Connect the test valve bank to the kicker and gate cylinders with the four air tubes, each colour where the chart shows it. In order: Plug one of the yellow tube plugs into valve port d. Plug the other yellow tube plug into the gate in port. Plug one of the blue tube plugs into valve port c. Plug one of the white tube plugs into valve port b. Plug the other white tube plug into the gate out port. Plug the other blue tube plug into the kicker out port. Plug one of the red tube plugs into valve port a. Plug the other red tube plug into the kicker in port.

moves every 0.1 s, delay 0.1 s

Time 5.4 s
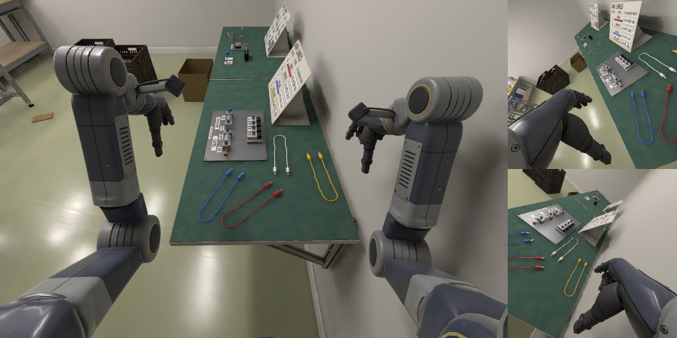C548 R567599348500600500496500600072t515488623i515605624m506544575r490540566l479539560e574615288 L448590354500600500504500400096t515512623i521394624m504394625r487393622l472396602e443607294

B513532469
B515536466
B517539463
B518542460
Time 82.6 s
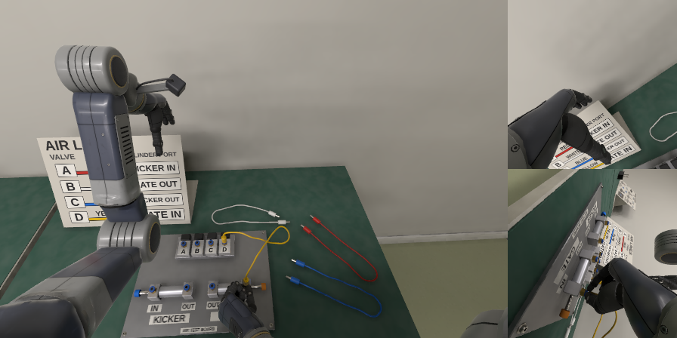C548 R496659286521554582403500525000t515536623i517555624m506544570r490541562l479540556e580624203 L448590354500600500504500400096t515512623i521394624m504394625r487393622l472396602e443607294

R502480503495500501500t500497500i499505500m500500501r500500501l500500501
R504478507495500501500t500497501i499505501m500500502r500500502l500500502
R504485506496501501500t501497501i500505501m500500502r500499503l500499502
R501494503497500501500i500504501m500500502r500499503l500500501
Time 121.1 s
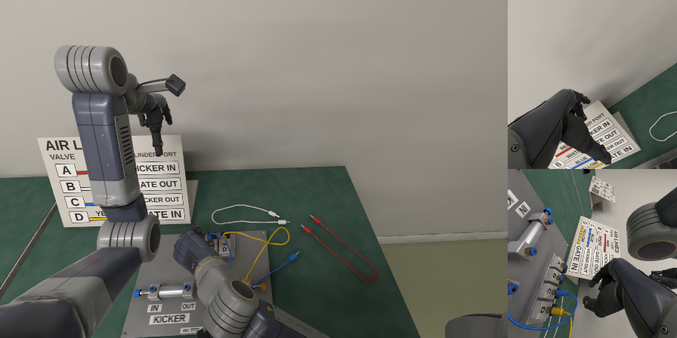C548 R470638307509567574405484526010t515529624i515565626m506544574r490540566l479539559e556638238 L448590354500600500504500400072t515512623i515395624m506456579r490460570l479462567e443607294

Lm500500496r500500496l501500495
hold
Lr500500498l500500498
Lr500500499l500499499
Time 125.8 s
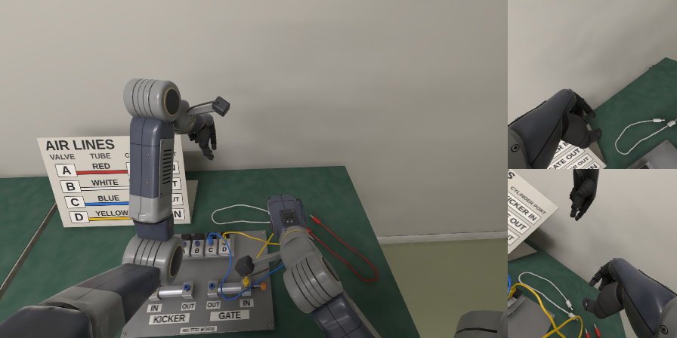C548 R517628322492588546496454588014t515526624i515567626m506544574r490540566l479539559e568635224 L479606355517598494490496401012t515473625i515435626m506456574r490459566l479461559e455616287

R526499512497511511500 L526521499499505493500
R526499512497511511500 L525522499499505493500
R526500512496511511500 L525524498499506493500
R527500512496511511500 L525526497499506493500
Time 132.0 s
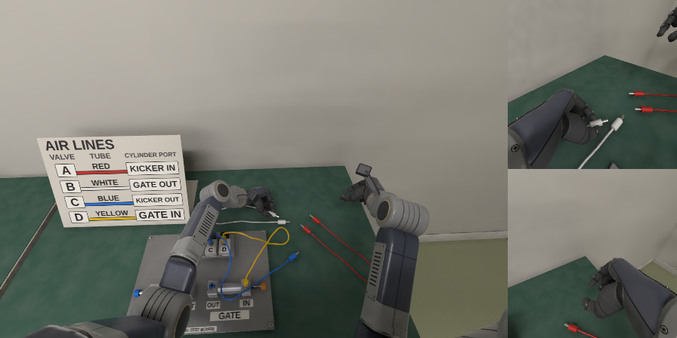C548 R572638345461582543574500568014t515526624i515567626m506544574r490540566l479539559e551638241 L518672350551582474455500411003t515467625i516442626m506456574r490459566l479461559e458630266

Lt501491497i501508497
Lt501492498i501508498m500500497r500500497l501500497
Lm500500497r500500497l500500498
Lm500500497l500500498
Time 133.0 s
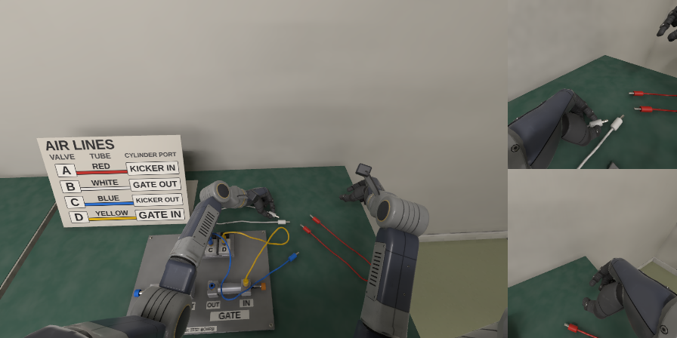C548 R572638345461582543574500568014t515526624i515567626m506544574r490540566l479539559e551638241 L518673350551582474455500411002t515467624i516443626m506455565r490458558l478459552e458630266

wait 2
L499498499
L499495499i501507498m500501501
L499490499t500493498i501506498l500500501
L499483500r500500501
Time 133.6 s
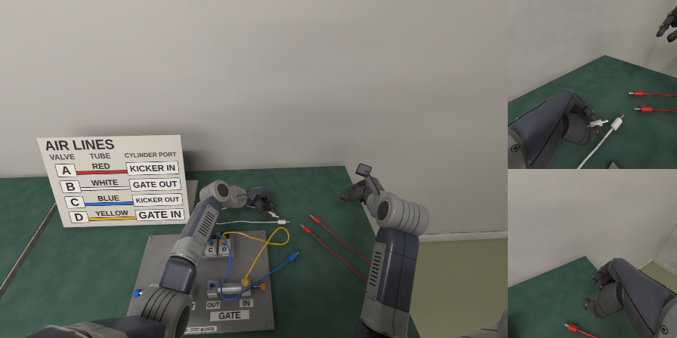C548 R572638345461582543574500568014t515526624i515567626m506544574r490540566l479539559e551638241 L518671350551582474454500411002t515467624i516443626m506455565r490458557l478459552e458630265

L499475501503502501500m500500501
L497469502506504503500
L491467505508505505500t501494498m500500501
L486467508509505506500r500500501l501501501
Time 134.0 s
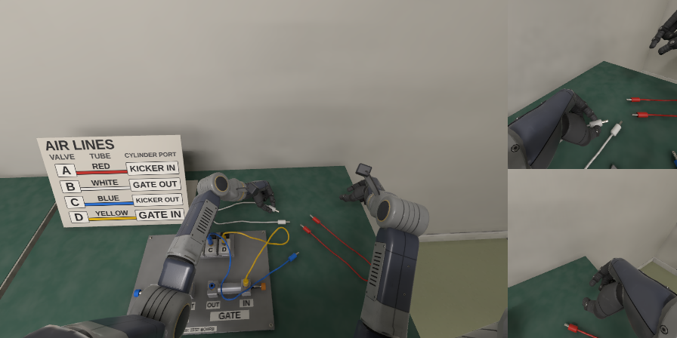C548 R572638345461582543574500568014t515526624i515567626m506544574r490540566l479539559e551638241 L516660351547585477451504413002t515467624i516443626m506456566r490458558l478459553e458630267

L483471507510506507500
L482476504511506507500
L481480499512507507500
L481484495512507508500
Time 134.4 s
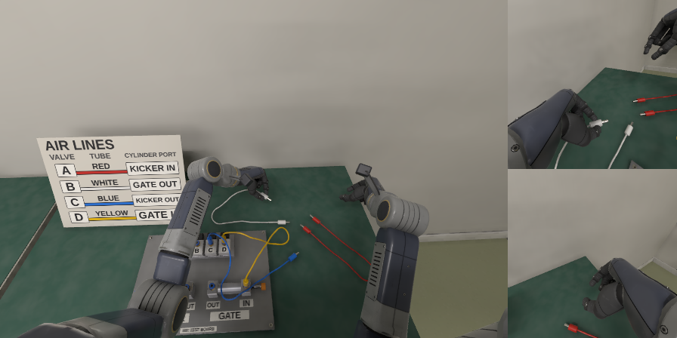C548 R572638345461582543574500568014t515526624i515567626m506544574r490540566l479539559e551638241 L509649354537592488443512419002t515467624i516443626m506456566r490458559l479460554e456629268

L480486493512507508500
L478487491512507507500
L477488491512507507500t501494499i501505498m500500501
L477489491512507508500
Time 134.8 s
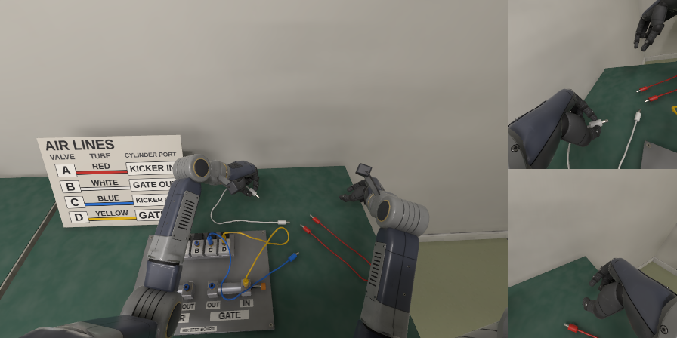C548 R572638345461582543574500568014t515526624i515567626m506544574r490540566l479539559e551638241 L499643352525597503433520428002t515467624i516443626m506456566r490458559l479460554e452631264

L476490490513507508500
L476492489512507508500
L477494489512507507500
L478495489512507507500
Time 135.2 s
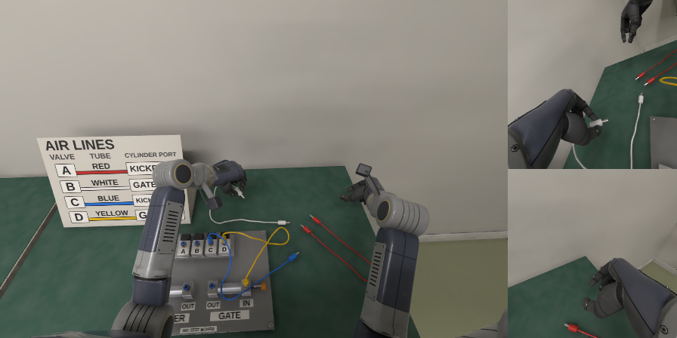C548 R572638345461582543574500568014t515526624i515567626m506544574r490540566l479539559e551638241 L489639349515597519424524440002t515467624i516443625m507456567r490458559l479460554e450634258

L478497489512507508500
L479499488512507508500
L480500486512507508500
L481500484512507508500
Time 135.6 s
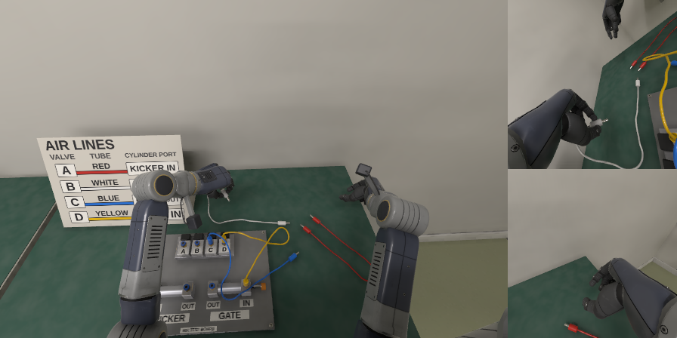C548 R572638345461582543574500568014t515526624i515567626m506544574r490540566l479539559e551638241 L479638345507593536415525453002t515467624i516443625m507456567r490458559l479460554e448636250

L481500481512507508500
L480501480512507507500
L480502478512507507500
L482502476513507508500
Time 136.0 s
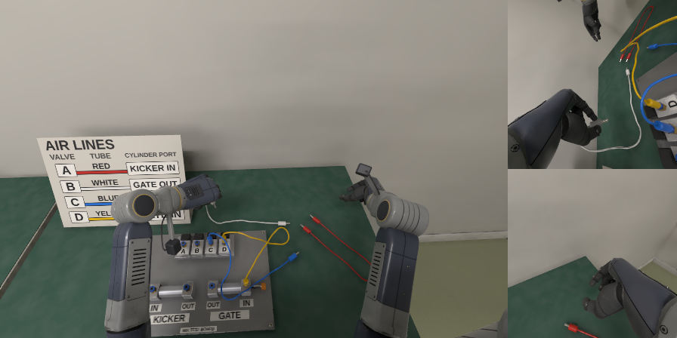C548 R572638345461582543574500568014t515526624i515567626m506544574r490540566l479539559e551638241 L470638337502585553408522467002t515467624i516443625m507456567r490458559l479460554e449638237

L484502476513507508500
L486503476512506508500
L489503475512506508500
L491504475512507508500
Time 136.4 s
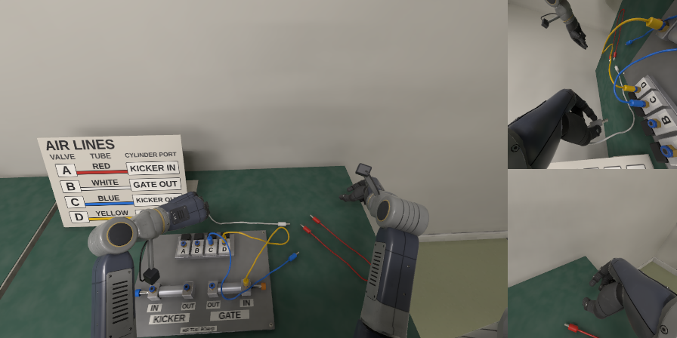C548 R572638345461582543574500568014t515526624i515567626m506544574r490540566l479539559e551638241 L463639328498573568403516480002t515467624i516443625m507456567r490458559l479460554e452637222

L495512472511507507500
L497520472510506506500
L498523480508504505500
L499522491506503504500
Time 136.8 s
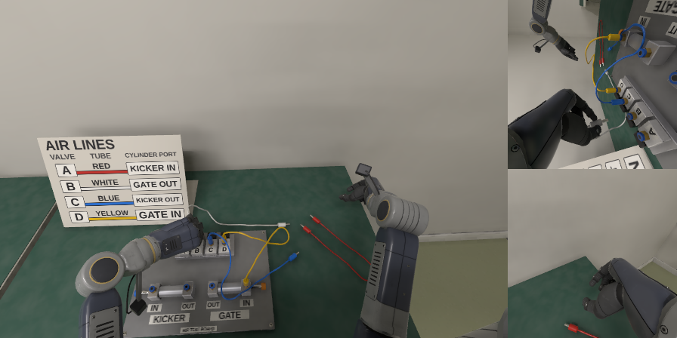C548 R572638345461582543574500568014t515526624i515567626m506544574r490540566l479539559e551638241 L461645317498561579401509491002t515467624i516443625m507456567r490458559l479460554e457632206

L500519498504502503500
L500514499
L500507499
L500502498500501500500
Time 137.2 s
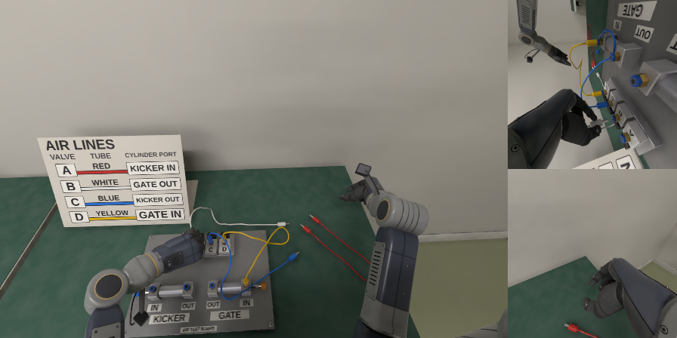C548 R572638345461582543574500568014t515526624i515567626m506544574r490540566l479539559e551638241 L461652316498557582400506494002t515467624i516443625m507456567r490458559l479460554e457631203

hold
L500500499
hold
hold
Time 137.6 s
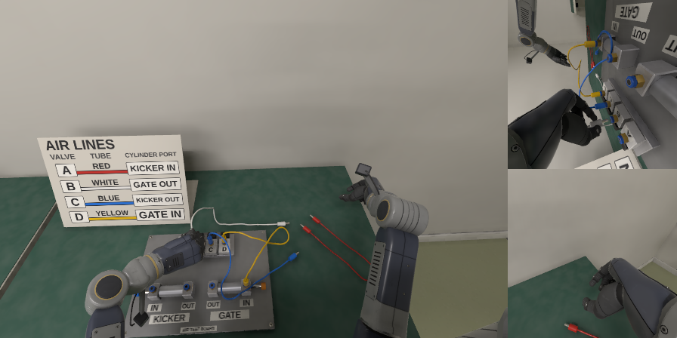C548 R572638345461582543574500568014t515526624i515567626m506544574r490540566l479539559e551638241 L461652316499557582400506494002t515467624i516443625m507456567r490458559l479460554e457631203

hold
hold
L500500499503500500500
L500501499505500500500
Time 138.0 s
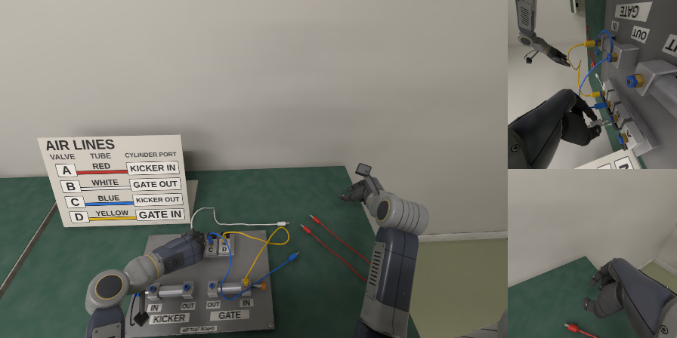C548 R572638345461582543574500568014t515526624i515567626m506544574r490540566l479539559e551638241 L461652316499557582400506495002t515467624i516443625m507456567r490458559l479460554e458631203

L500502498505499500500t501493498i500505499
L499502499505499500500
L500502498506500500500
L500502498505500500500
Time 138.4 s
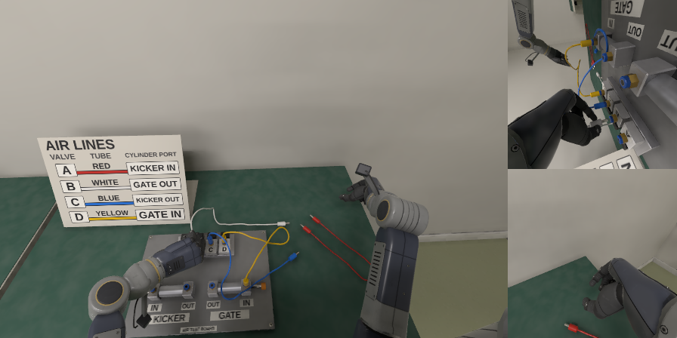C548 R572638345461582543574500568014t515526624i515567626m506544574r490540566l479539559e551638241 L461653316498550587400506494002t515466624i516442626m507456567r490458559l479460554e459629200

L500501499503500500500
hold
hold
hold
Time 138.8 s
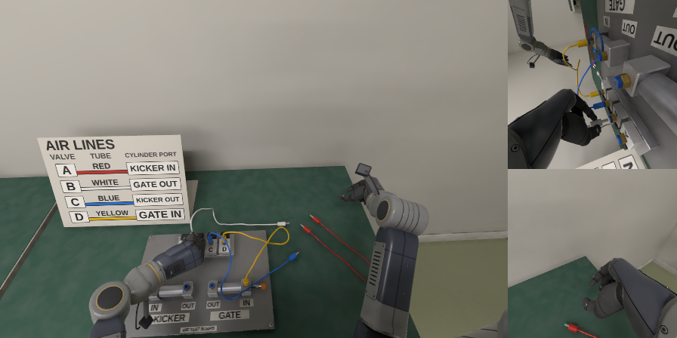C548 R572638345461582543574500568014t515526624i515567626m506544574r490540566l479539559e551638241 L461654316498547588400507495002t515466624i516442626m507456567r490458559l479460554e459629200

hold
hold
hold
L501500499
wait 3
L500500499498500502500
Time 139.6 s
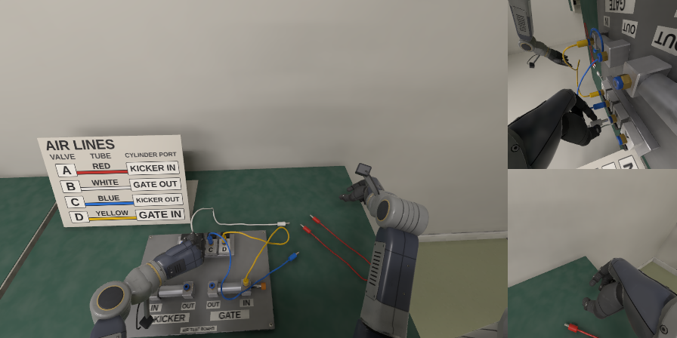C548 R572638345461582543574500568014t515526624i515567626m506544574r490540566l479539559e551638241 L462654316498547588400507495002t515466624i516442626m507456567r490458559l479460554e459629199

L501499499495501505500
L501499500495500505500
L500500500498500503500
L500501499
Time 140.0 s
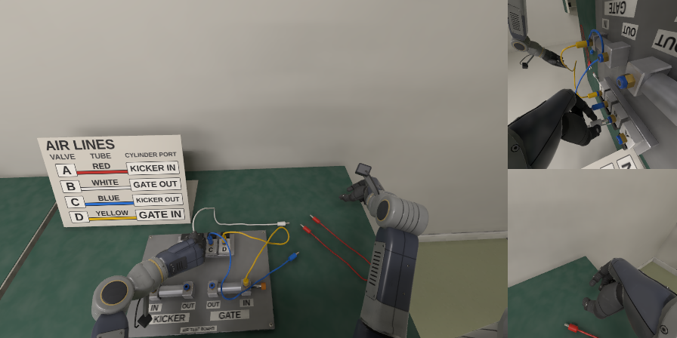C548 R572638345461582543574500568014t515526624i515567626m506544574r490540566l479539559e551638241 L462654316496552586400500495002t515466624i516442626m507456567r490458559l479460554e458629200

L500502499500500500500
L500502499
L499502499
L499502499
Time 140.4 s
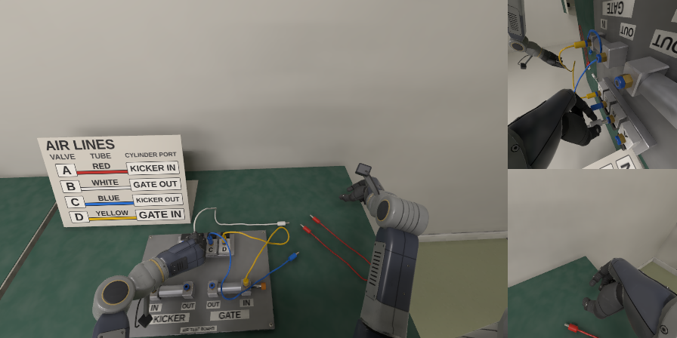C548 R572638345461582543574500568014t515526624i515567626m506544574r490540566l479539559e551638241 L462655316496552586400500495002t515466624i516442626m507456567r490458559l479460554e458629200

L500502499
L500502499
L500503498
hold
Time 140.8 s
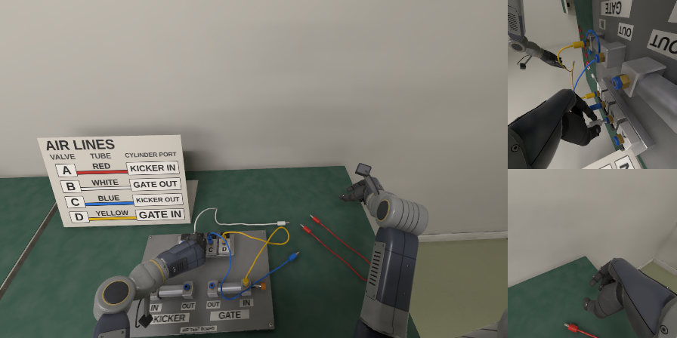C548 R572638345461582543574500568014t515526624i515567626m506544574r490540566l479539559e551638242 L462656316496551586400500495002t515466624i516442626m507456567r490458559l479460554e458629200

L500499499
hold
hold
hold
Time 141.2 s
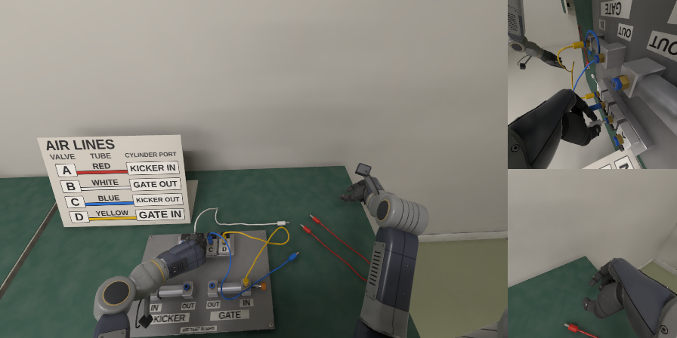C548 R572638345461582543574500568014t515526624i515567626m506544574r490540566l479539559e551638241 L462656316496552585400500495001t515466624i516443626m507456567r490458559l479460554e458629200

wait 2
Lt501496499
Lt500498500i500502500
L499500499t500501500i500499500
Lt500502500i500498500
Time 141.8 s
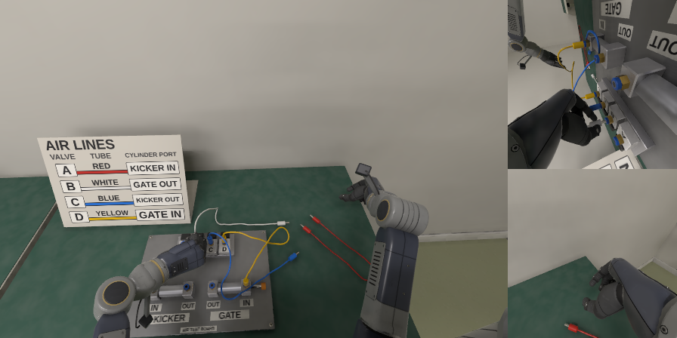C548 R572638345461582543574500568014t515526624i515567626m506544574r490540566l479539559e551638241 L462656316496552586400500495002t515466624i516442626m507456567r490458559l479460554e458629200

Lt500503500i500497500
Lt500504500i499496500
Lt500502500i499494500m500500501r500500501l500500501
Li499496499m500500502r500500502l500501503
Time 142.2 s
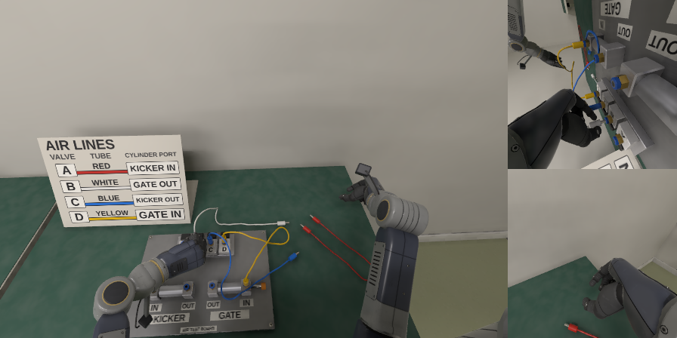C548 R572638345461582543574500568014t515526624i515567626m506544574r490540566l479539559e551638241 L462656316496552585400500495007t515470624i515439626m507456567r490458559l479460554e458629200

Lm500499503l500501504
Lm500500502r500500502l500501504
Lm500500502r500500502l500500502
L500497499499500500500m500500502r500500502l501500502
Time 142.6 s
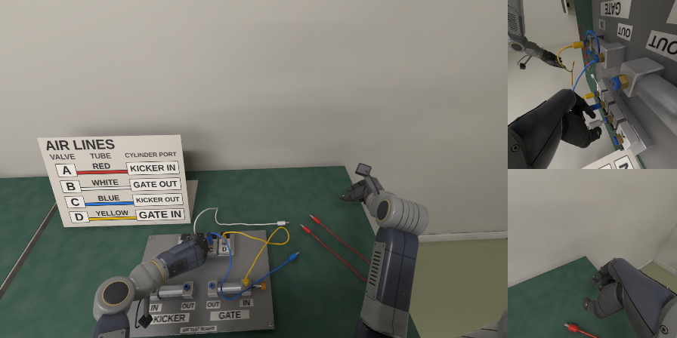C548 R572638345461582543574500568014t515526624i515567626m506544574r490540566l479539559e551638241 L462656316496552586400500495009t515470624i515436625m507455570r490458562l478461558e458629200

L500494499497499500500r500500502
L500492499496499500500i500501500m499500502r500500502
L499491500495500500500
L499491501495500500500r500501501
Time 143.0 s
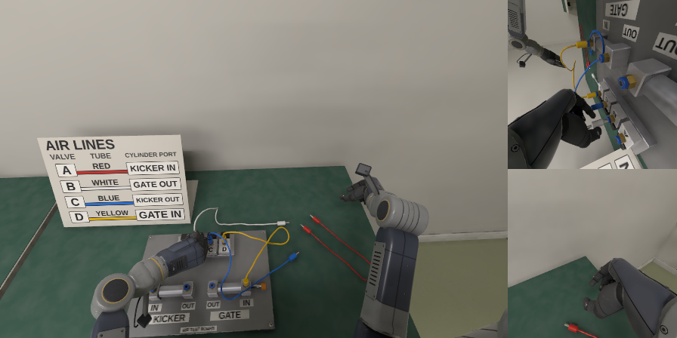C548 R572638345461582543574500568014t515526624i515567626m506544574r490540566l479539559e551638241 L462653316495556583400500494009t515470624i515436625m506456572r490458565l479461560e457630202

L498491501496500500500m500501501r500501501
L498492500496500499500
L498494501497500499500m500501501
Lm500500501
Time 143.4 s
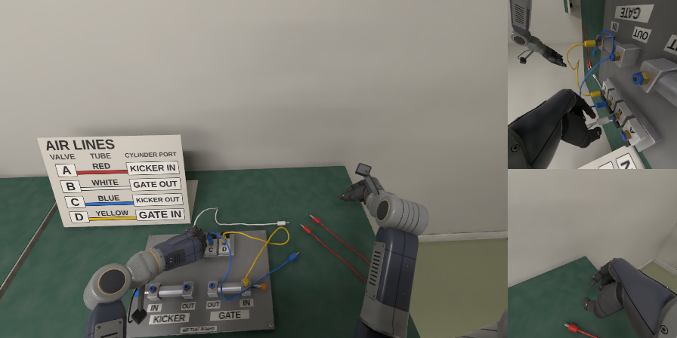C548 R572638345461582543574500568014t515526624i515567626m506544574r490540566l479539559e551638241 L461650316496561579400500494008t515470624i515436625m506457574r490459566l479461560e456632206

L500498500
L500499499
hold
hold
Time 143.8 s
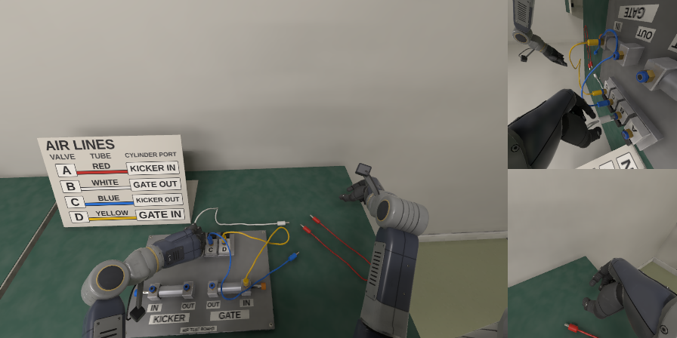C548 R572638345461582543574500568014t515526624i515567626m506544574r490540566l479539559e551638241 L461650317496561579400500494008t515470624i515436625m506457574r490459566l479461560e456632206

hold
Lt500496500i500505500
hold
L501500499t500496500i501505500
Lt500496500i501504500
Lt500496500
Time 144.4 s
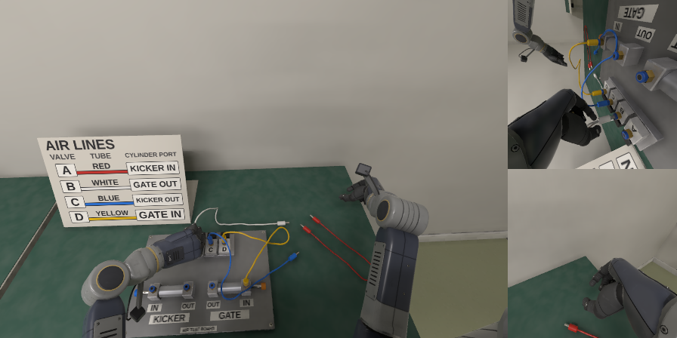C548 R572638345461582543574500568014t515526624i515567626m506544574r490540566l479539559e551638241 L461650317496561579400500494002t515466624i516442625m506456574r490459566l479461560e456632206

Lt500499500
Lt500496499i500505499m500500498r500500498l500500498
Lt500499500i500501500m500500499r500500501l499500500
Lt500496499i500504499m500500498r500500499l500500499
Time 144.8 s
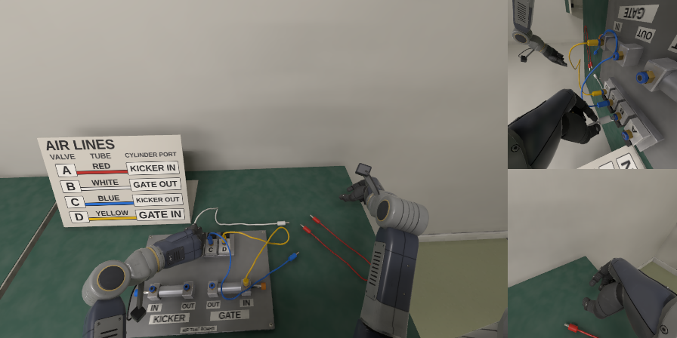C548 R572638345461582543574500568014t515526624i515567626m506544574r490540566l479539559e551638241 L461650317496561579400500494000t515462624i516446625m506456573r490459565l479461559e456632206

Lt500500501i500498500m500500501r500500501l500500501
L500501500
L500503500
L500503499
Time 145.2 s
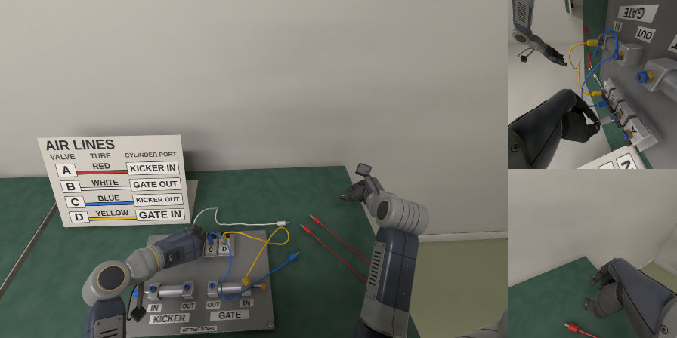C548 R572638345461582543574500568014t515526624i515567626m506544574r490540566l479539559e551638241 L461650317496561579400500494000t515462625i516445625m506456574r490460566l478461559e456632206

L500503499
L499504499
L499504499t501500499
L499505498
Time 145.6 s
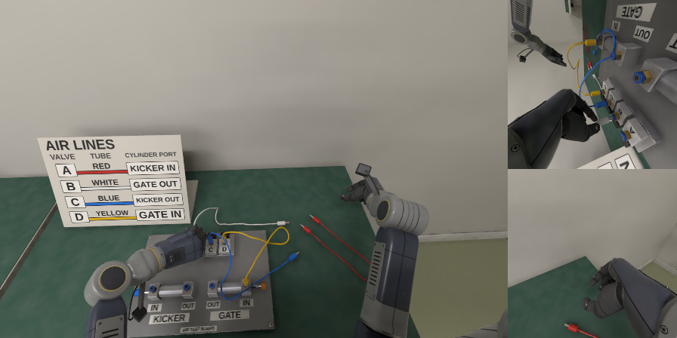C548 R572638345461582543574500568014t515526624i515567626m506544574r490540566l479539559e551638242 L461651317496561579400500494000t514462625i516444625m506456574r490460566l478461560e456632206

L500506498i500501501
L500506499t502500500i500500501
L500506499t503495499i500505498m500500499r500500499l500500499
L499506499t505495499i501505498m500500497r500500497l501500498
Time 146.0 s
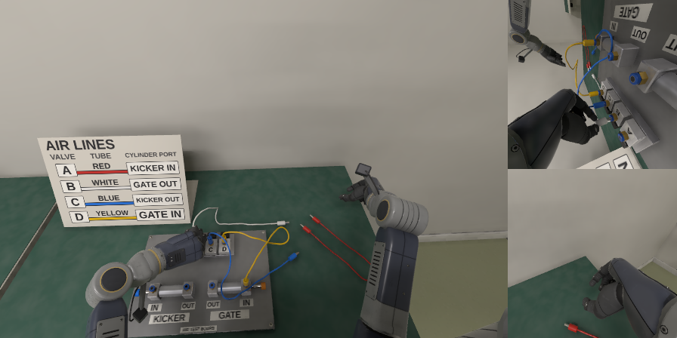C548 R572638345461582543574500568014t515526624i515567626m506544574r490540566l479539559e551638242 L461653317496561579400500494000t511463624i516442626m506456574r490460566l478461560e456632206

L499507499t506496499i501503498l501500497
L500507499t507495499i501504498m500500497r500500497
L500508499t508494499m500500497l500499498
L500509499m500500497r500499498
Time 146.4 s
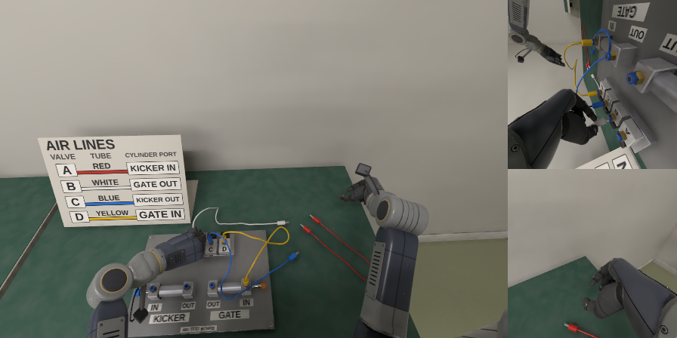C548 R572638345461582543574500568014t515526624i515567626m506544574r490540566l479539559e551638242 L461653317495560580400500494000t509463623i516443625m506456571r490460562l479461557e456632206

L500509498498500500500i500504499l500499498
L500510498m500500498r500499498
L501511499
L500505501
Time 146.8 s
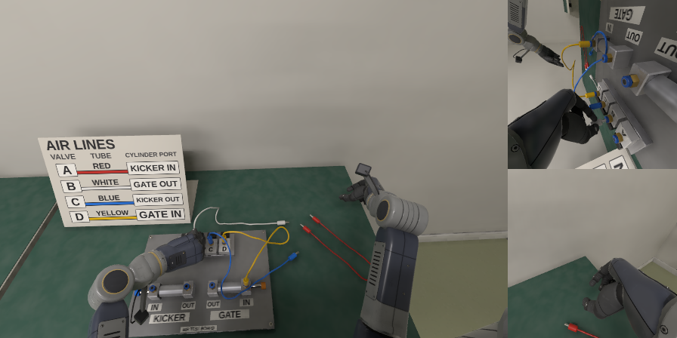C548 R572638345461582543574500568014t515526624i515567626m506544574r490540566l479539559e551638242 L461656316495561579400500494000t516461624i516444625m506456568r490459560l479460554e456632205

L499506500
L499506500
L499506501t500497499
L499506501
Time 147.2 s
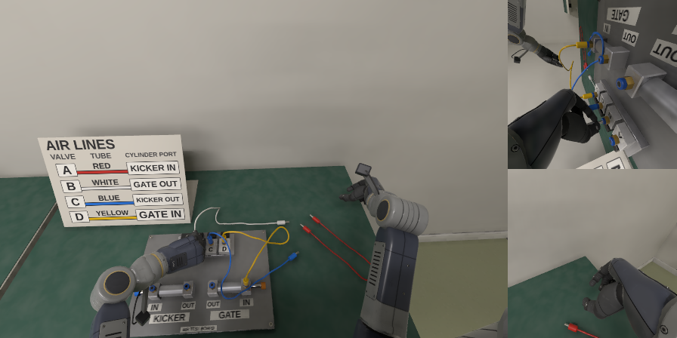C548 R572638345461582543574500568014t515526624i515567626m506544574r490540566l479539559e551638242 L461657316496561579400500494000t516461624i516445625m506456567r490458560l479460554e456631205

L499506501
L499507501
L499507502
L499506502
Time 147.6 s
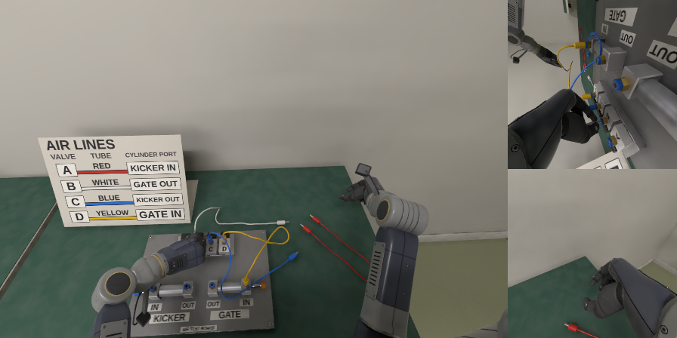C548 R572638345461582543574500568014t515526624i515567626m506544574r490540566l479539559e551638242 L461659316495562579400500494000t515461623i516445625m506456567r490458560l479460554e456631205

L500503502
L499503500
L499503500
Lt500498500
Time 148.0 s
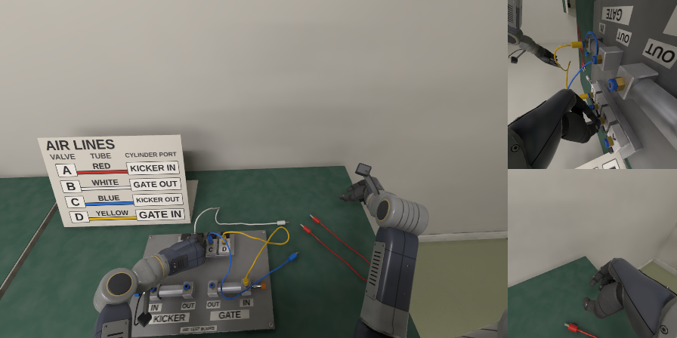C548 R572638345461582543574500568014t515526624i515567626m506544574r490540566l479539559e551638242 L461660316495561579400500494000t516460623i516446624m506456567r490458560l479460554e456631204

hold
hold
L500502499
L501500497t500503500i500497500m500500502r500500502l500500502
L501500496t500509501i499492501m500500505r500501505
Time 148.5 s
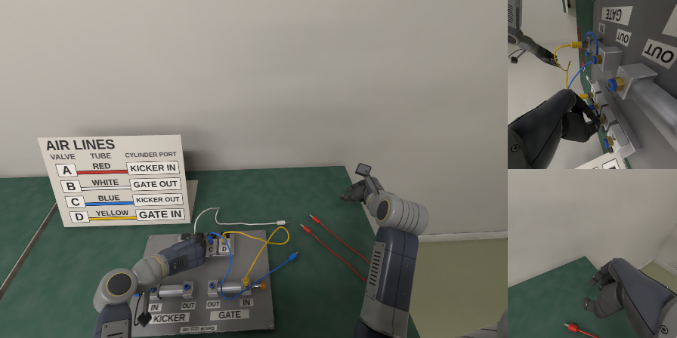C548 R572638345461582543574500568014t515526624i515567626m506544574r490540566l479539559e551638242 L461660316495562579400500494000t515459624i516446624m506456567r490458560l479460554e456631204

Lt500511501i499490501m500500505
L500496497t500509501i499492501m500501504r500501503l500500502
L500492497t500504500m500500502r500500502
L500488498m500500502l500500502
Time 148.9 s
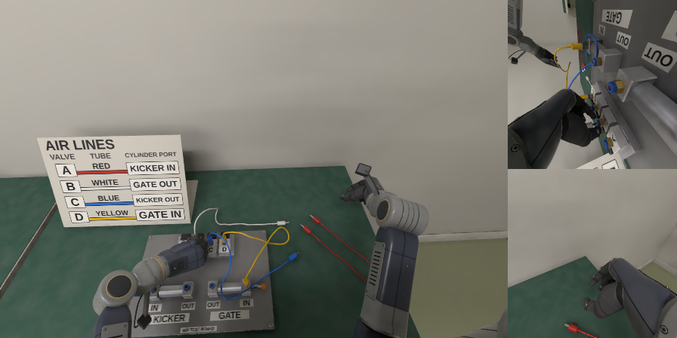C548 R572638345461582543574500568014t515526624i515567626m506544574r490540566l479539559e551638241 L461659315495562578400500494009t515470625i516436625m506457573r490460565l478460557e457631203

L500485501m500500501
L499483504
L499484505l500501501
L499488504
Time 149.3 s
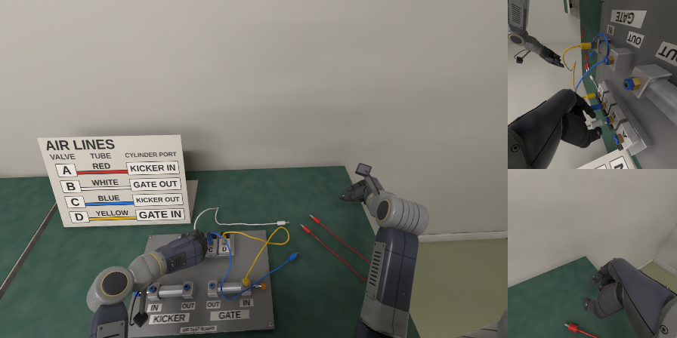C548 R572638345461582543574500568014t515526624i515567626m506544574r490540566l479539559e551638242 L461653316495562578400500494009t515470624i515436625m506456574r490459566l478460559e456632205

L500493503500500501500
L500496502
hold
hold
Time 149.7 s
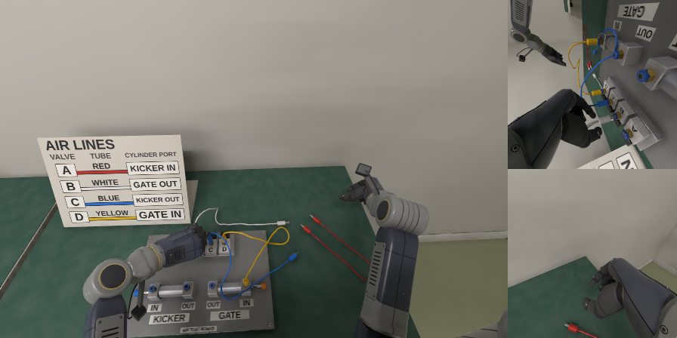C548 R572638345461582543574500568014t515526624i515567626m506544574r490540566l479539559e551638241 L461650317495562578400499494009t515471624i515436625m506456574r490459566l478461559e455633207

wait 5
L500501499t500495500i500505500
hold
L500501499t500495500i501505500
Lt500496500i501505500
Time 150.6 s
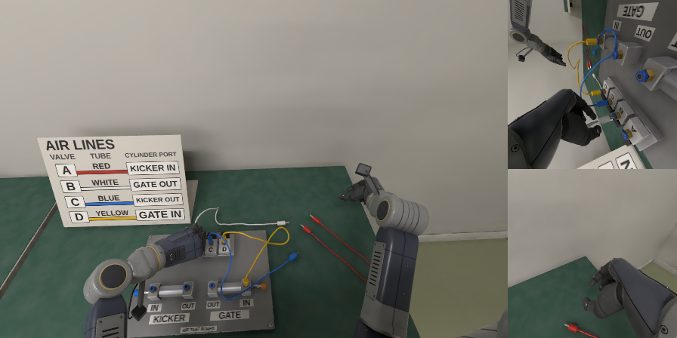C548 R572638345461582543574500568014t515526624i515567626m506544574r490540566l479539559e551638241 L461651317495562578400499494002t515466624i516440626m506457574r490459566l478461559e455632207

L500501499t500498499i501503499l501500500
L500502499t500495498i500506498m500500497r500500498l501500498
L500503499t500499500i500502500m499500500r499500500l501500500
L500503499t500497500i500503500m500500499r500500499l500500499
